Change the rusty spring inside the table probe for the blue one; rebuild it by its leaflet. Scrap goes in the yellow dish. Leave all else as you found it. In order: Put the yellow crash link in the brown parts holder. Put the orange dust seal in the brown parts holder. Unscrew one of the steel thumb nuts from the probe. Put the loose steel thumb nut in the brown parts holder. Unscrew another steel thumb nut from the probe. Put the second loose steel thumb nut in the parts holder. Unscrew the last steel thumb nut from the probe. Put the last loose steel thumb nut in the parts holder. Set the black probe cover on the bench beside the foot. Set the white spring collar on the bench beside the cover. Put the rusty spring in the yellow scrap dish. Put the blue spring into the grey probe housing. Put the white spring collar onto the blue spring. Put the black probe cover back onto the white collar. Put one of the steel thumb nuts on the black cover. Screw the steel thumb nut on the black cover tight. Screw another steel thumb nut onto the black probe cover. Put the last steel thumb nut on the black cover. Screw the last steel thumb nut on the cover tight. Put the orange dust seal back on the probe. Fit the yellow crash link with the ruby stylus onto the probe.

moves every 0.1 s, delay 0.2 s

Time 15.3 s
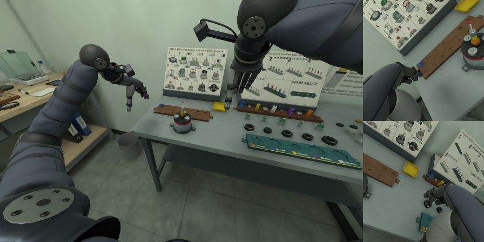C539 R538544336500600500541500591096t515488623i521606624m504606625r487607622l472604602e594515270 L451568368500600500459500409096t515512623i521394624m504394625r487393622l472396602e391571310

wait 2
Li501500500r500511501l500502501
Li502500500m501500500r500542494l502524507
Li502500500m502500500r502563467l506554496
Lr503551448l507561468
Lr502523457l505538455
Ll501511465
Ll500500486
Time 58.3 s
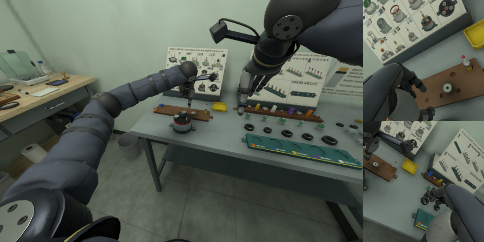C539 R544544330500600500537500593096t515488623i521606624m504606625r487607622l472604602e601516265 L508582392500600501500501400017t515475624i515430626m506456573r490460565l479461559e436554337

L471497467499489501500
L478507474499489501500
L487517484499490501500
L494523493499493501500
L499522499
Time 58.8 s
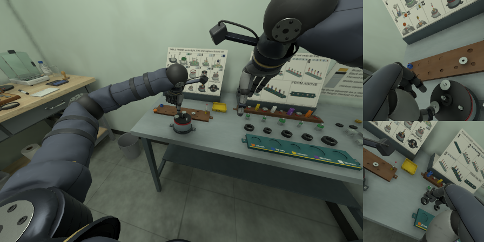C539 R544545330500600500537500593096t515488623i521606624m504606625r487607622l472604602e602517265 L494581375501600501521501402017t515475624i515430626m506456574r490460566l479461560e423553333

L500517500499499500500
L500511499
hold
hold
hold
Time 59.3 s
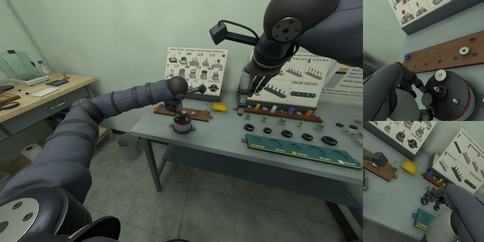C539 R544545330500600500537500593096t515488623i521606624m504606625r487607622l472604602e602517265 L493590374500600500526500403017t515475624i515430626m506456574r490460566l479461560e422558333

L502500493
L502501487
L492501487
L481500492
L481500508i500508499e482496493
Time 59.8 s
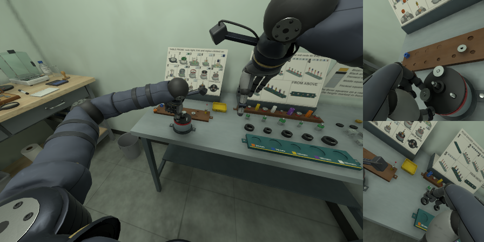C539 R544545330500600500537500593096t515488623i521606624m504606625r487607622l472604602e602517264 L493590371500600500526500403020t515475624i515425626m506456574r490460566l479461560e422558333

L490500524i500504499e495495498
L515500525i500501500e519498508
L536500515i500499500
L534499493
L518499477t512492500
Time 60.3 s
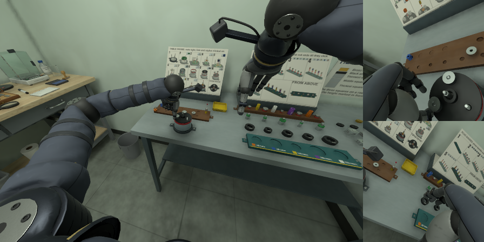C539 R544544330500600500537500593096t515488623i521606624m504606625r487607622l472604602e602516264 L492590377500600499526499403021t506480624i515431625m506456574r490460566l479461560e420556332

L487501476
L464500486t501499500
L464500505
L484499521t499500500i500507499
L515500524i500502500
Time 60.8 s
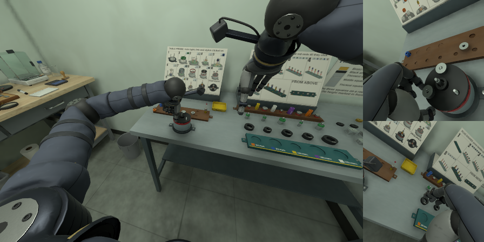C539 R544544330500600500537500593096t515488623i521606624m504606625r487607622l472604602e601516264 L489590370500600500526500403019t516476624i515428626m506456574r490460566l479461560e419557331

L538501515e533498513
L534500494e528496510
L517499478t511492500
L486500476
L464499485t501499500
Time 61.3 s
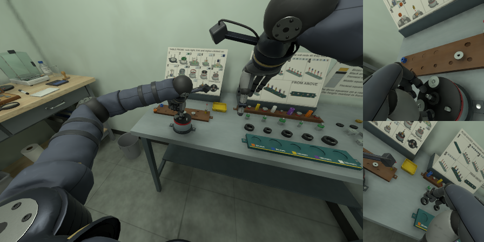C539 R544545330500600500537500593096t515488623i521606624m504606625r487607622l472604602e601516264 L497590375500600500526500403019t514478624i515431625m506456574r490460566l479461560e425557334

L465500505t499500500i499503499
L484499521i500507499
L515499525i500501500
L537500515
L534500494e528497510
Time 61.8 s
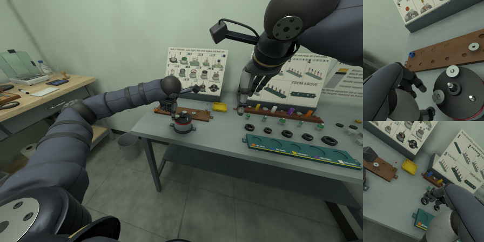C539 R544544330501600500537500593096t515488623i521606624m504606625r487607622l472604602e602516265 L488590376500600500526500403017t515476624i515431625m506456574r490460566l479461560e417558331

L517499478t511491500e508496503
L486500476t504496500
L464499485t501499500
L465500505t499500500
L484499521i499507499
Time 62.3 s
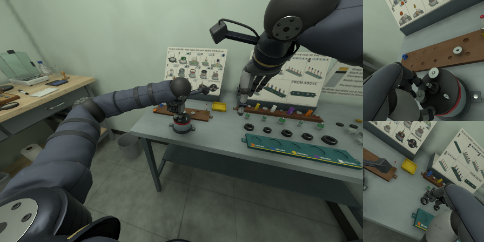C539 R544545330500600500537500593096t515488623i521606624m504606625r487607622l472604602e601516264 L493589370500600501525501403021t516475624i516424626m506456574r490460566l479461560e423557333

L515499525i500502499
L537500515
L534500494
L517499478t512492500
L486500476t504496500i500499501
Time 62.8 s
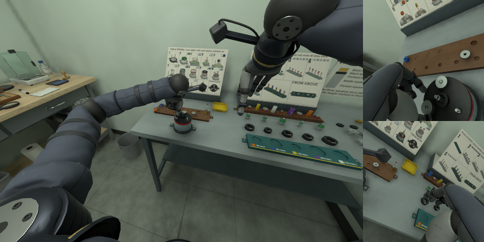C539 R544544330500600500537500593096t515488623i521606624m504606625r487607622l472604602e602516265 L496589377500600499525499403024t509482624i515431625m506456574r490460566l479461560e424557334

L464500485t501499500e464498487
L465500505t499500500i499503500
L484499521i499507499
L515500524i499502499
L537501515
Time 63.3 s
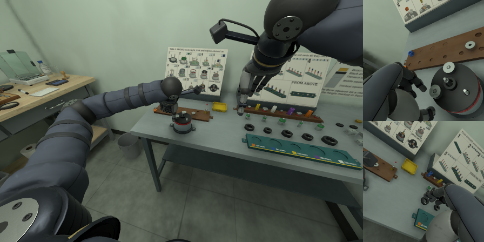C539 R544544330500600500537500593096t515488623i521606624m504606625r487607622l472604602e602517265 L488589373500600500526500403018t515476624i515430626m506456574r490460566l479461560e417557331

L534500495
L517499478t511492500
L486500475t503496500
L463500485e465498487
L464500505t499500500
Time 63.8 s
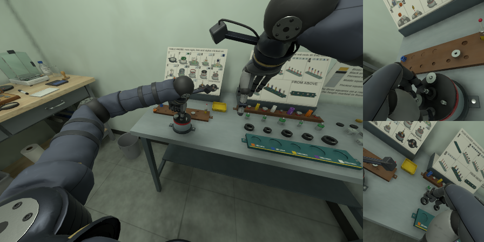C539 R544545330500600500537500593096t515488623i521606624m504606625r487607622l472604602e601516264 L497589372500600500525500403018t516476624i515430625m506456574r490460566l479461560e426558334

L484499521i500507500
L515500525i500502500
L537500516
L534499494i500499500
L517499478t511491500i500499500
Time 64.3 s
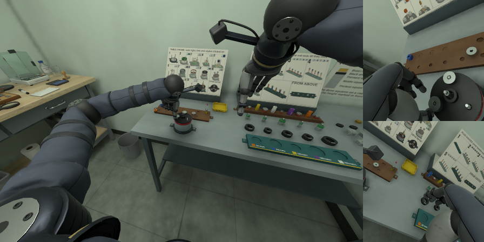C539 R544545330500600500537500593096t515488623i521606624m504606625r487607622l472604602e602517265 L491590377500600499526499403021t507480624i515431625m506456574r490460566l479461560e420558332

L486500475
L464500485t501499500e464498487
L465500505
L484499521i500507499
L515500525i500502500
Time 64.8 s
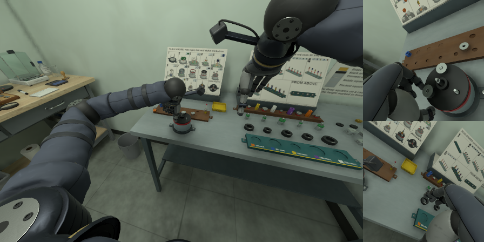C539 R544545330500600500537500593096t515488623i521606624m504606625r487607622l472604602e601516264 L489590370500600500526500403019t516475624i515428626m506456574r490460566l479461560e419558331

L537501516
L534500494
L517499478t511491500
L486500475t503496500
L464499485t500499500
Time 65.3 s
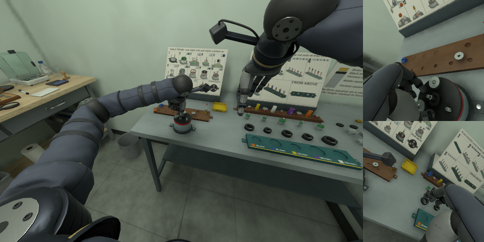C539 R544545330500600500537500593096t515488623i521606624m504606625r487607622l472604602e601516264 L497590375500600500526500403019t514478624i515430625m506456574r490460566l479461560e425558334

L465500505e469497488
L484500521i500507499
L514500525i500502500
L537501516
L534499494
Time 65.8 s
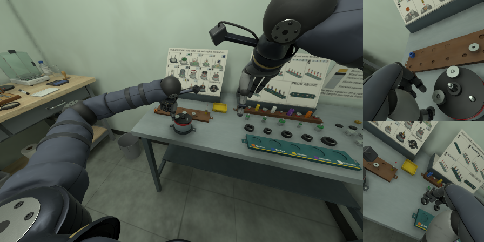C539 R544545330501600500537500593096t515488623i521606624m504606625r487607622l472604602e603517265 L488590376500600500526500403017t515476624i515431625m506456574r490460566l479461560e417558331

L517498477t512491500
L486500475t504496500
L464500485t501499500
L465501505t499500500
L484500521i500507499e490497496
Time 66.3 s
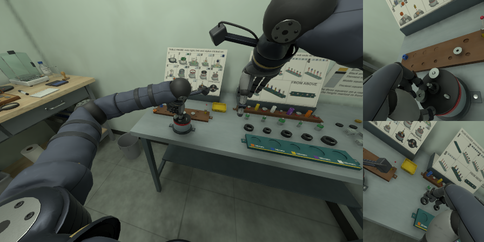C539 R544545330500600500537500593096t515488623i521606624m504606625r487607622l472604602e601517264 L493590370500600501525501403021t516475624i516423627m506456574r490460566l479461560e423559333

L514499525i500501500e516496507
L536500517e533498513
L529500501
L510499489t512491500
L493500488
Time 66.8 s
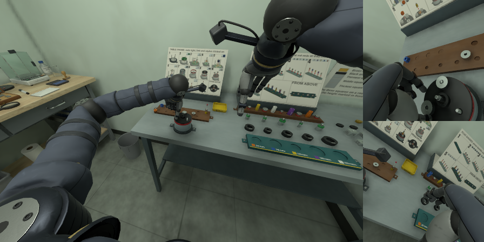C539 R544545330500600500537500593096t515488623i521606624m504606625r487607622l472604602e602517265 L495590378500600499525499403026t508484625i515430626m506456574r490460566l479461560e423558334

L487500493t501499500
L492500497t499500500
hold
hold
hold
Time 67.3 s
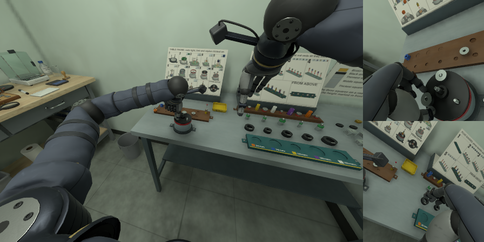C539 R544545330500600500537500593096t515488623i521606624m504606625r487607622l472604602e602517265 L493590374500600500526500403017t516476624i515430626m506456574r490460566l479461560e422558333

L501499492
L500499486
L491499486
L481500492i500505499
L481500508i500508498
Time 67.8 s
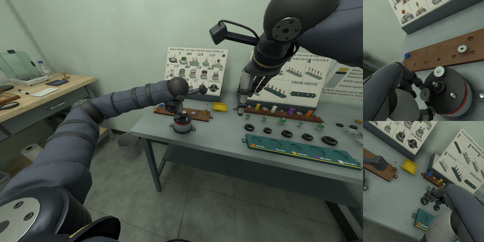C539 R544545330500600500537500593096t515488623i521606624m504606625r487607622l472604602e602517264 L493590370500600500526500403020t515475624i515424627m506456574r490460566l479461560e422558333

L491500524i500503499
Re500500499 L515501526e518497508
L536501515i500499500e533496513
L534499493
L518499477t512492500
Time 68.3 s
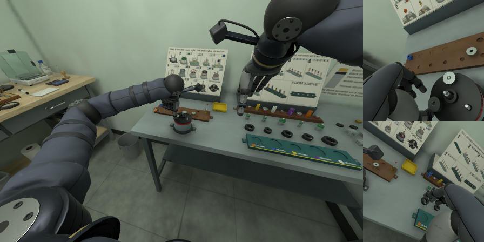C539 R544544330500600500537500593096t515488623i521606624m504606625r487607622l472604602e602516264 L491590377500600499526499403021t506480624i515431625m506456574r490460566l479461560e420558332

L487500476t504496500
L463500486t501499500
L464501505i499503500
L484499521t499500500i499507500
L515499524i500502500
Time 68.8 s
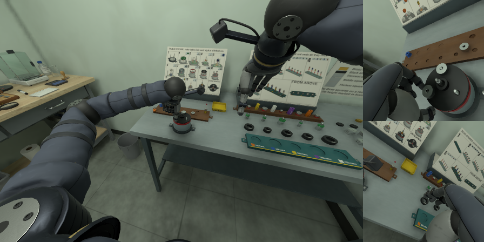C539 R544544330500600500537500593096t515488623i521606624m504606625r487607622l472604602e601516264 L489589370500600500526500403019t516475624i515428625m506456574r490460566l479461560e419558331

L537500515
L534500494e528496510
L517500478t511492500
L486500476
L464500485t501499500
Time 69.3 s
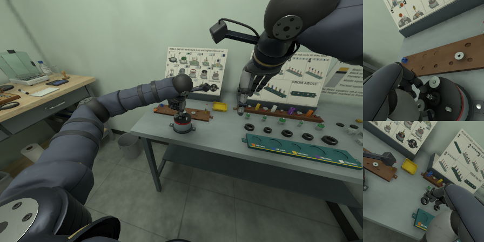C539 R544544330500600500537500593096t515488623i521606624m504606625r487607622l472604602e601516264 L497589375500600500526500403019t514477625i515431625m506456574r490460566l479461560e425557334

L465500505
L484499521i499507499
L514500525i499501500
L537501515
L534500494
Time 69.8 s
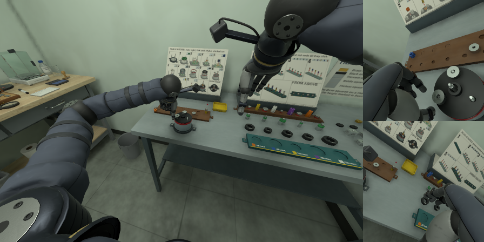C539 R544544330501600500537500593096t515488623i521606624m504606625r487607622l472604602e602516265 L488589376500600500526500403017t516476624i515431625m506456574r490460566l479461560e417558331

L517499478t511491500e509498503
L486500476t503496500e482498494
L464499485t500499500e464499487
L465501505i500504499
L484500521t499501500i500507499
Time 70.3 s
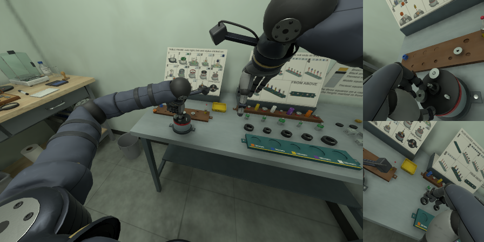C539 R544545330500600500537500593096t515488623i521606624m504606625r487607622l472604602e601516264 L493590370500600501525501403020t516475625i515423626m506456574r490460566l479461560e423558333

L515500524i500502500
L537500515
L534500494
L516499478t509491500
L486500476t502497500
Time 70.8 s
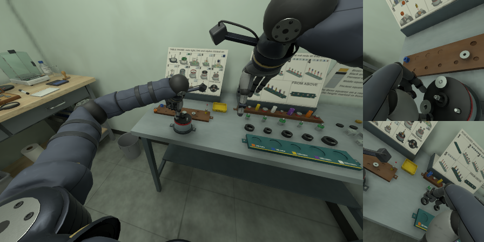C539 R544545330500600500537500593096t515488623i521606624m504606625r487607622l472604602e602516265 L496590377500600500525500403023t511481625i515431626m506456574r490460566l479461560e424559334

L463500485e464497487
L466501505i500504499e469497488
L485499522i501505499
L515500525i500501500
L537501515
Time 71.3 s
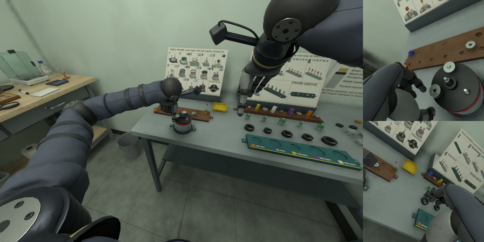C539 R544545330501600500537500593096t515488623i521606624m504606625r487607622l472604602e602517265 L488590373500600500526500403018t515476625i515430625m506456574r490460566l479461560e417559331

L534500494
L515500478t508491499
L485500475t502497499
L465499484
L473500499t499500500
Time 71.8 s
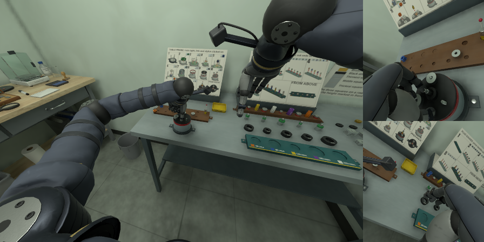C539 R544546330500600500537500593096t515488623i521606624m504606625r487607622l472604602e601517264 L497591372500600500525500403018t515476624i515430626m506456574r490460566l479461560e426560334

L495499510i500506499
L510500512i500501499e508495504
L515500508e511497505
L510499504i500499500e510500504
Le502499501
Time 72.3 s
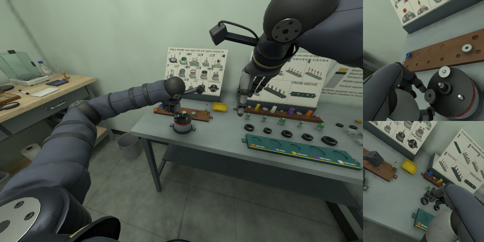C539 R544545330500600500537500593096t515488623i521606624m504606625r487607622l472604602e601516264 L491590373500600500526500403017t515476624i515431625m506456574r490460566l479461560e419558332

hold
hold
Lt500496500i500503500
Li500504500
L499499499t500496500i500504500
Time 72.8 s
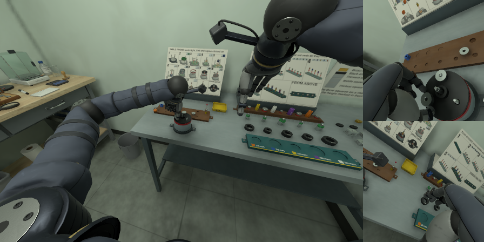C539 R544545330500600500537500593096t515488623i521606624m504606625r487607622l472604602e602516264 L493590374500600500526500403017t515476624i515430625m506456574r490460566l479461560e422558333

L499499499t500496500i500504500
Lt500496500i500504500
Lt500501500i500501500
Lt500496499i500504499m500500499l500500499
Lt501491497i501508497m500500497r500500497l500500497
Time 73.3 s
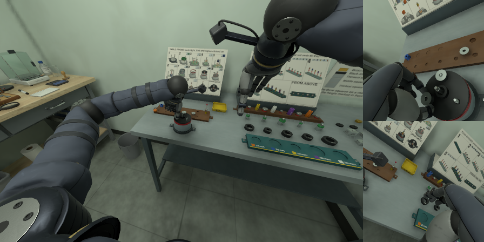C539 R544545330500600500537500593096t515488623i521606624m504606625r487607622l472604602e602516264 L493589374500600500526500403011t515471625i515435626m506456574r490460566l479461560e422558333

L500498500t501489497i501509497l501500497
L500491500i502509497m500500497r500500497
L501483500500499500500i501509498m500500497r500500497l501499498
L502475504500495500500m500500497l501500498
L505473511500491500500m500500497r500500497l500500498e514475504
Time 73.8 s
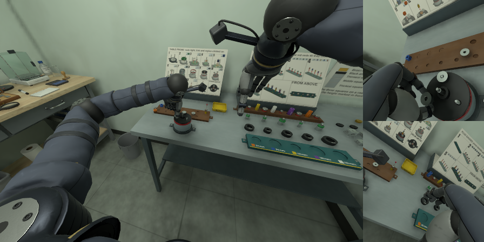C539 R544545330500600500537500593096t515488623i521606624m504606625r487607622l472604602e602516264 L493587374500600500526500403010t515470624i516436625m507456571r490460563l479461557e422557333

L511486526500489500500m500500497r500500497l500500498e521472505
L515501540500488500500e531484507
L517510547500488500500m500500497r500499497l500499498e538497508
L517514547501488500500e541502507
L516522542501487500500m500500497l500499498e543505505
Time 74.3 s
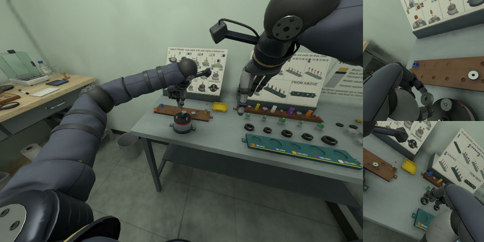C539 R544544330500600500537500593096t515488623i521606624m504606625r487607622l472604602e601516265 L498580387500600499543499410010t515470624i515436625m507456566r490460559l479460553e432548336

L513529535501487501500m500499498r499499499e542511503
L509535523501488501500e533515501
L505537512501489500500
L501532504501492499500r500498499l500499500
L500524501501495500500
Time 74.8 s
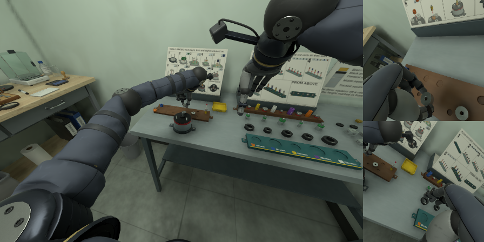C539 R544544330500600500537500593096t515488623i521606624m504606625r487607622l472604602e601516264 L504594405499600499562500422010t515470624i515436625m507455563r490458557l478459551e454551338

L499516500
L500511499
L500507499
L500504500
L500502500
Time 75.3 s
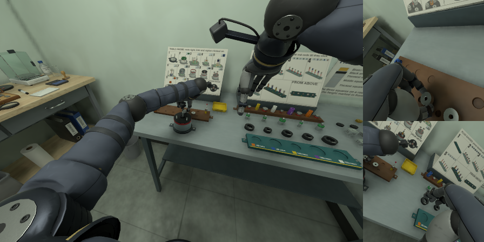C539 R544544330500600500537500593096t515488623i521606624m504606625r487607622l472604602e601516264 L504604406500600500567501426010t515470624i515436625m507455563r490457556l478458551e457557338

hold
hold
hold
Lt500495499i501505499
Lt499500500i500501500
Lt500502500i500499500
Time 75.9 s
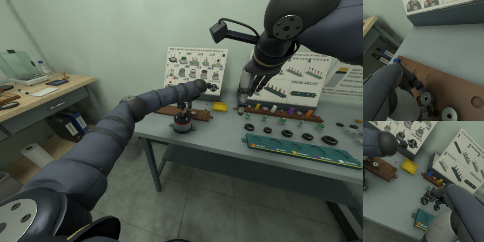C539 R544544330500600500537500593096t515488623i521606624m504606625r487607622l472604602e601516264 L504605406500600500567501426010t515470624i515436625m507455563r490457556l478458551e457558338

Lt500503500i500497500
Lt500503500i500497500
hold
Li500498500m500501505r500500503l500500502
Lt500501500m500502507r500502506l501502505
L500493500500499500500m500502507r500504505l500501503
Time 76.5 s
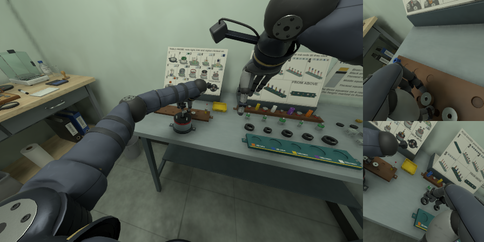C539 R544544330500600500537500593096t515488623i521606624m504606625r487607622l472604602e601516264 L505605406500600500567501426016t515474624i515432625m507455563r490457556l478458551e457558338

L500481500500496500500m499500506r500502505l501502505
L500468497500492500500r500499503
L500458492500487500500t500501500m500500502r500499503
L498458482500484500500m500500502r500500502l500500502
L497466468500482500500e498479499
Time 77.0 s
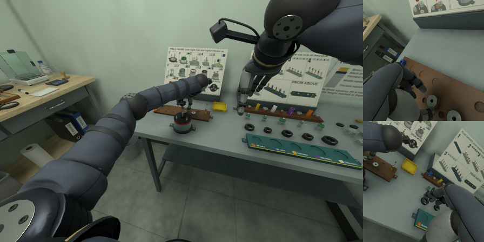C539 R544544330500600500537500593096t515488623i521606624m504606625r487607622l472604602e601516264 L504597405500600500572500430017t515475624i515430625m506457572r490459563l479461557e459554338

L496477460500483500500r500501501e490467498
L495488457500484500500e486459495
L494501464499486500500e490468495
L496514479498489500500e498485497
L499520491498493500500e503497499
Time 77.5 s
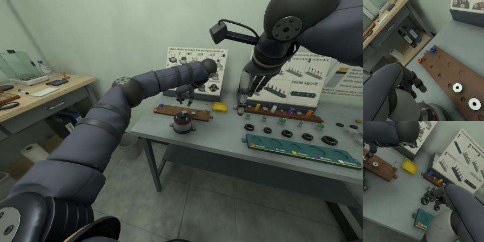C539 R544545330500600500537500593096t515488623i521606624m504606625r487607622l472604602e602516264 L503582389500600502589500455017t515476624i515430625m506457574r490460566l478461559e457539336

L500519498e503501500
L500512500e500501500
hold
L499501499500500500500
hold
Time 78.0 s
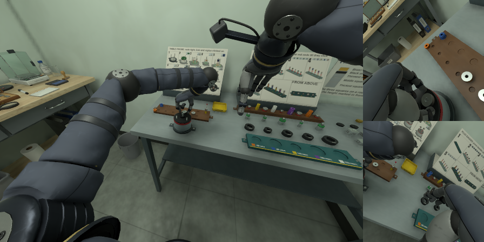C539 R544544330500600500537500593096t515488623i521606624m504606625r487607622l472604602e601516264 L502589383500600500594500465017t515476624i515430625m506457574r490460566l479461559e456536335

L500500500
L497500502
L490501504e494491498
L490501510e499491498
L498500519t501497500
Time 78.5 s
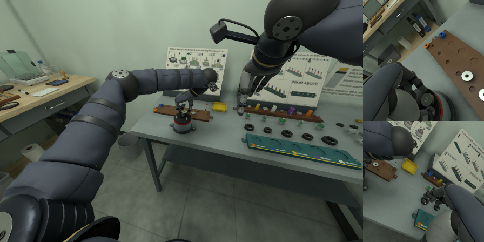C539 R544544330500600500537500593096t515488623i521606624m504606625r487607622l472604602e601516264 L502590383500600500594500465017t515476624i515430625m506457574r490460566l479461559e456536336

L510501517t503492500
L523501504t503491499
L521500483t501497500e514494497
L503499464t499500500e489477495
L483498468t499502500e473474495
